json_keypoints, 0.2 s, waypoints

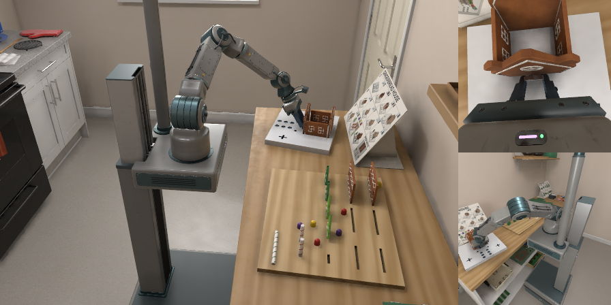R 488 430 51, 49 -11 -86, -24 -97 -1, 33. Base. Camera 359 -1272 984, -10 83 -55, 99 11 -1
{"arm": {"points": [428.8, 443.2, 154.1, 494.0, 455.4, 50.7, 481.5, 403.8, 50.3]}, "base": [0.0, 0.0, 0.000]}

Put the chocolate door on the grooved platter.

{"arm": {"points": [428.8, 443.4, 151.2, 493.6, 453.8, 47.8, 482.0, 405.9, 47.5]}}
